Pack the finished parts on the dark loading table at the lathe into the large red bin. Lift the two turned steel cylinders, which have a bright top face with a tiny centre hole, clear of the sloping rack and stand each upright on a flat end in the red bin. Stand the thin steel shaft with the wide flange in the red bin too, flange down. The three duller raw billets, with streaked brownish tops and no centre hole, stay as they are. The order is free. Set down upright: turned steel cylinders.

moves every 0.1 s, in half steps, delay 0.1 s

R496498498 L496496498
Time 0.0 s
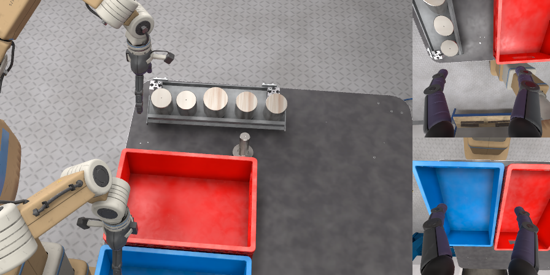C552 R461770378500600500511500599126t500426646i500574647e424678340 L467750488500600500489500401126t500575646i500426647e415659505

hold
L496498498498494499500
L498500499496488498500
L499502502493480496500
L499504502491472495500
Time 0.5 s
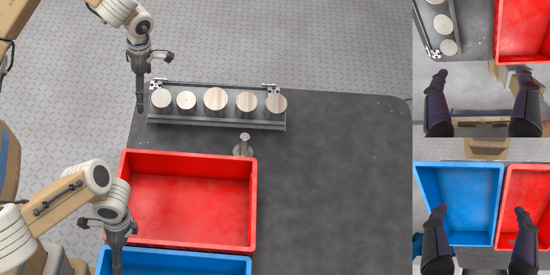C552 R461770378500600500511500599126t500426646i500574647e425678340 L467750489501600498496498400126t500575646i500426647e414661508

L499508502488462493500
L502508501486456492500
L504508502483450493500
L504510502478440495500e483544552
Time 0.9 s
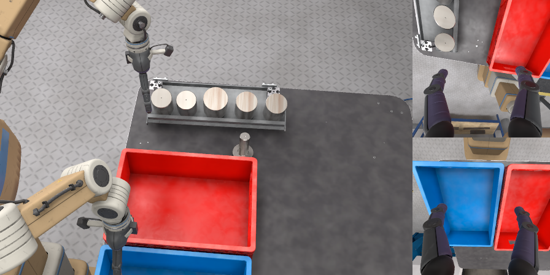C552 R461770378500600500511500599126t500426646i500574647e424678340 L468752489508599489525488404126t500575646i500426647e411666516

L504510502473432495500e478554558
L505510503470428497500e472558556
L506510501464420499500e468564555
L508508502459416501500e463570553
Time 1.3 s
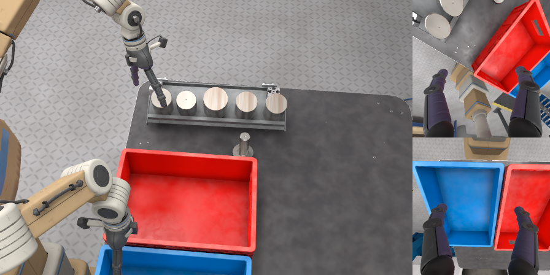C552 R461770378500600500511500599126t500426646i500574647e424678340 L470755490520595475569468435126t500575646i500426647e404678529

L510506503453412502500e457578550
L509506505449408507500e456588544
L510504507442404510500e453596536
L509502509436402513500
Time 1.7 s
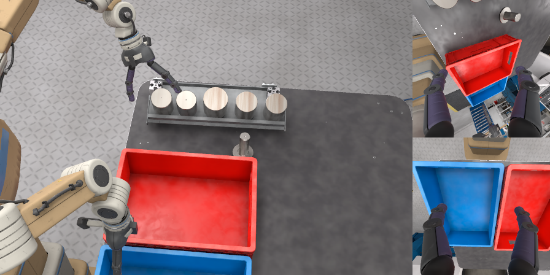C552 R461770378500600500511500599126t500426646i500574647e425678340 L473757491539584462592460506126t500575646i500426647e393697539

L508500511430400517500
L507500513427404518500
L504502518422406519500e445602498
L502502522414408520500
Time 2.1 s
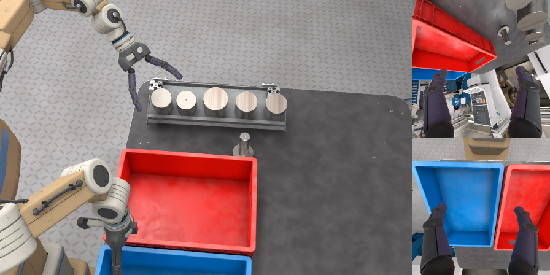C552 R461770378500600500511500599126t500426646i500574647e425678340 L476758494561567458560496580126t500575646i500426647e381721541

L499504527412410521500
L497504528408412519500
L491506529409416517500
L487510532406420518500e457594445
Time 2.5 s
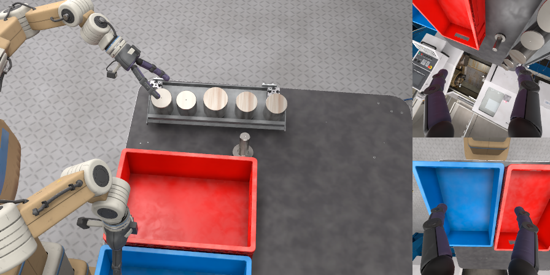C552 R461770378500600500511500599126t500426646i500574647e425678340 L477759501579551466497560580126t500575646i500426647e369742534

L484516530406424515500e462590436
L480518528407428513500e463580433
L479520527413434510500e469568431
L475522525417438507500e473560431
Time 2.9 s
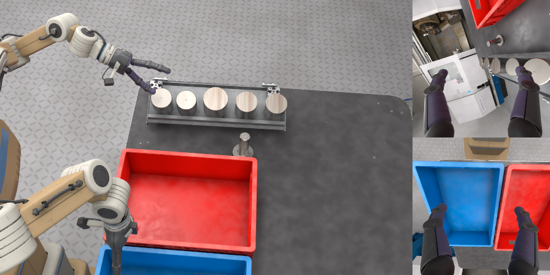C552 R461770378500600500511500599126t500426646i500574647e425678340 L473763508589541482460591509126t500575646i500426647e361760519

L473524522419442507500e476552430
L473524517427448504500e481544433
L475524514435454504500e486536438
L475522509442458503500e489528444
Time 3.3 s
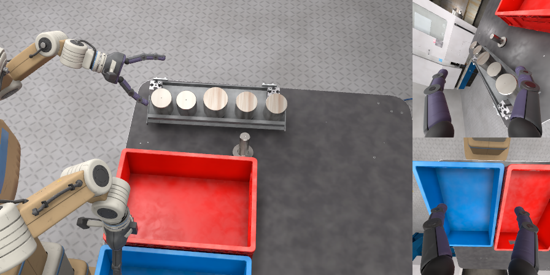C552 R461770378500600500511500599126t500426646i500574647e425678340 L469768513592538496466578447126t500575646i500426647e357768508

L476520507450464500500e489522449
L478518507457468500500e494520456
L482514504466474500500e498514465
L486508501477482501500e502508476
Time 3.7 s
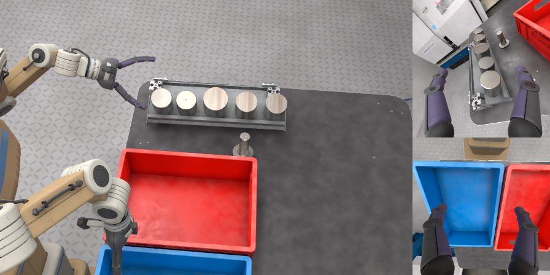C552 R461770378500600500511500599126t500426646i500574647e425678340 L463774515592540508487547413126t500575646i500426647e354774495

L488504501484488500500
L494502499
hold
L497496496500500500500
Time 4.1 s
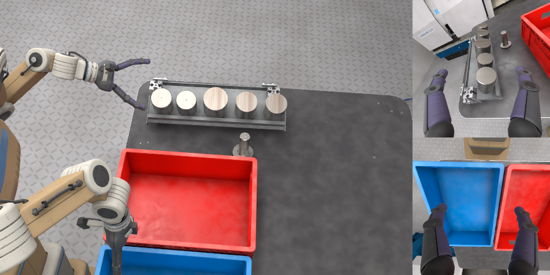C552 R461770378500600500511500599126t500426646i500574647e425678340 L462775516591541510494538408126t500575646i500426647e354775492

hold
hold
L496516498t500489500i500511500
L500534500t500488500i500512500
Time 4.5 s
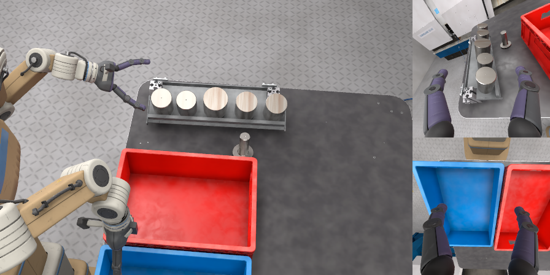C552 R461770378500600500511500599126t500426646i500574647e425678340 L462775516591541510494537407126t500575646i500426647e354774492

L515548506t500489500i500511500
L529556509t500492499i500510499
L532546508t500494500i500504500
L523528508t500495500i500504500
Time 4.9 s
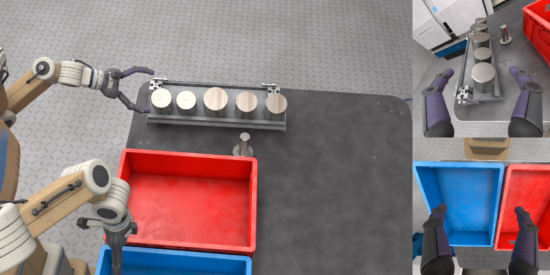C552 R461770378500600500511500599126t500426646i500574647e425678340 L466787517591541510493537407102t500560646i500441647e358778484

L512514504t500502501i500506501
Lt500491502i500523501
Lt500499500i500503500
Lt500486500i500518499
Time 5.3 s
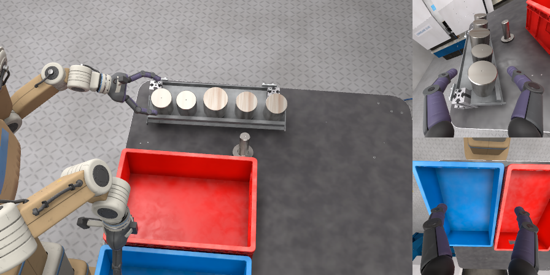C552 R461770378500600500511500599126t500426646i500574647e425678340 L469790518591541510494537407084t500555648i500454648e360778483

Lt500503499i500489499
hold
Lt500507499
hold
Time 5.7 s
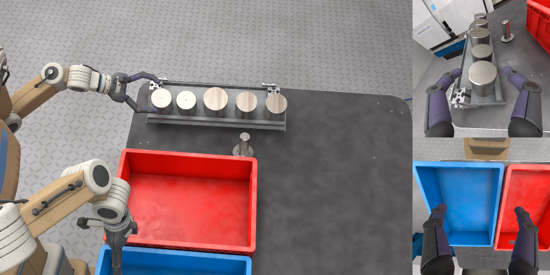C552 R461770378500600500511500599126t500426646i500574647e425678340 L469790518591541510494537407089t500554647i500448647e360778483

hold
hold
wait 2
L496494498
hold
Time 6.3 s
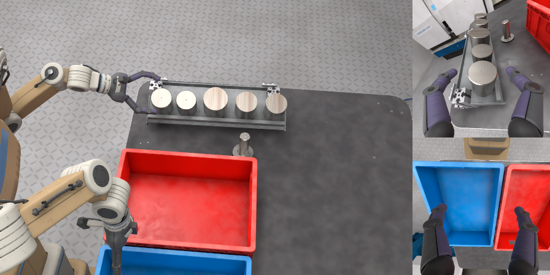C552 R461770378500600500511500599126t500426646i500574647e425678340 L469790518591541510494537407094t500556646i500445647e360778483

L496494498
hold
hold
L506508501
L516520504
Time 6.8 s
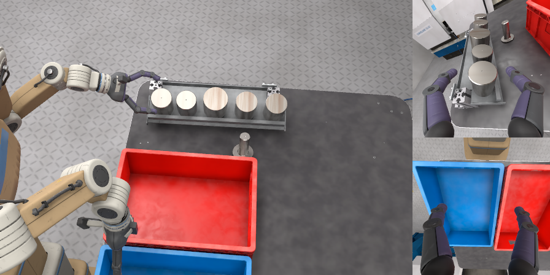C552 R461770378500600500511500599126t500426646i500574647e425678340 L469790518591541510494537407094t500556646i500445647e361778483

L524524506
L528528508
L530530507
L528530508
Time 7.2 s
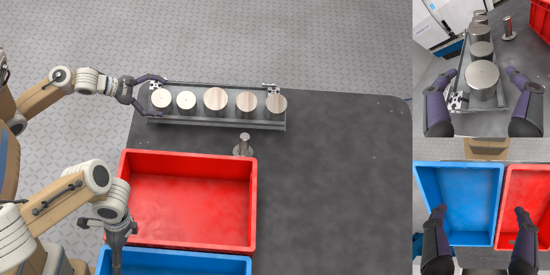C552 R461770378500600500511500599126t500426646i500574647e425678340 L475797520591541510493537407094t500556646i500445647e366779483

L528530508
L528530508
L523526508
L516518504
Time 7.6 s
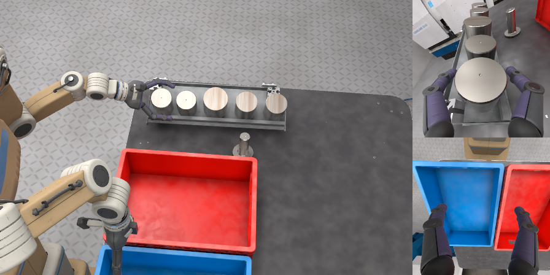C552 R461770378500600500511500599126t500426646i500574647e425678340 L482804522591540510494537407094t500556646i500445647e372779484

L506508501
hold
hold
hold
Lt500494500i500504500
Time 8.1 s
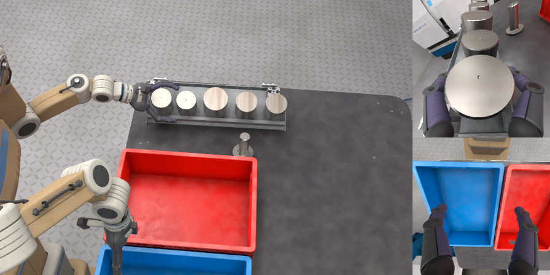C552 R461770378500600500511500599126t500426646i500574647e425678340 L483806523591541510494537407094t500556646i500445647e373779484

hold
Li500504500
Li500504500
Li500504500
Lt500499500i500504500
Lt500498500i500504500
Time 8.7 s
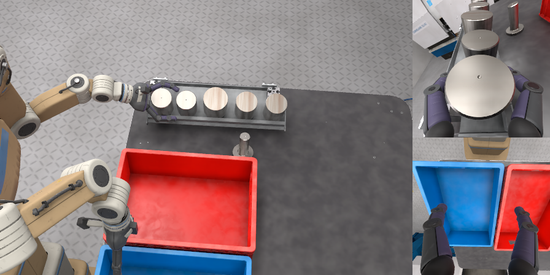C552 R461770378500600500511500599126t500426646i500574647e425678340 L483806523591541510494537407081t500550646i500452647e373779484

Lt500497500i500505500
Lt500497500i500505500
Lt500497500i500505500
Lt500497500i500505500
Li500505500
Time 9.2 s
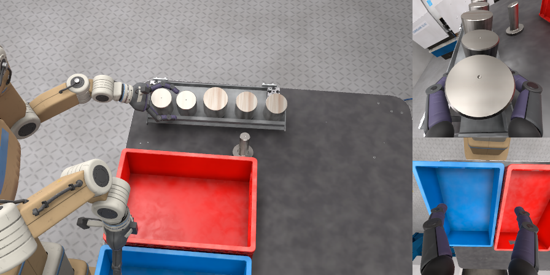C552 R461770378500600500511500599126t500426646i500574647e425678340 L483806523591541510494537407072t500546646i500457647e373779484

Lt500497500i500505500
Lt500496500i500505500
Lt500495500i500505500
Lt500495500i500505500
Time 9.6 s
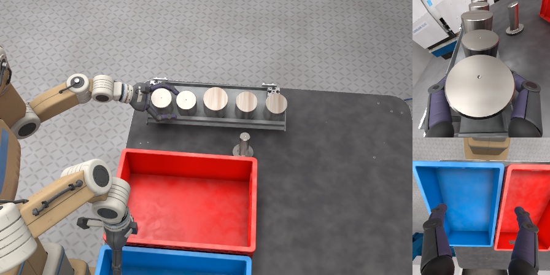C552 R461770378500600500511500599126t500426646i500574647e425678340 L483806523591541510494537407063t500542646i500463647e373779484

Lt500495500i500505500
Lt500495500i500505500
Lt500495500i500505500
Lt500495500i500505500
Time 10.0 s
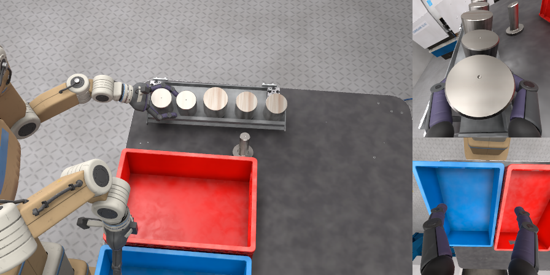C552 R461770378500600500511500599126t500426646i500574647e425678340 L483806523591541510494537407051t500536646i500468647e373779484

Lt500495500i500506500
Lt500495500i500506500
Lt500495500i500506500
Lt500495500i500506500
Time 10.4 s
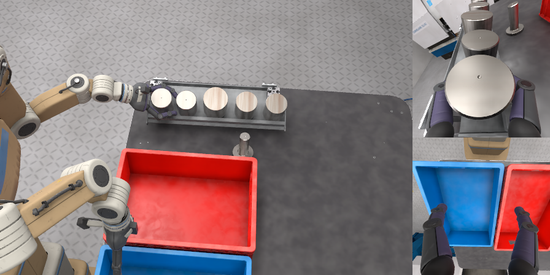C552 R461770378500600500511500599126t500426646i500574647e425678340 L483806523591541510494537407039t500530646i500475647e373779484

Lt500495500i500506500
Lt500495500i500506500
Lt500500499i500506500
Lt500495499i500507498
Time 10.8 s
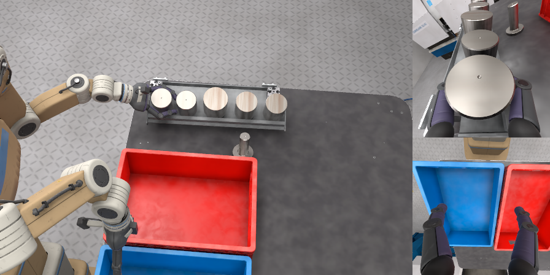C552 R461770378500600500511500599126t500426646i500574647e425678340 L483806523591541510494537407029t500527646i500481647e373779484

Lt500483494i500523490
Lt500472488i500536479
Lt500470486i500540475
Li500535480
Lt500475489i500527487
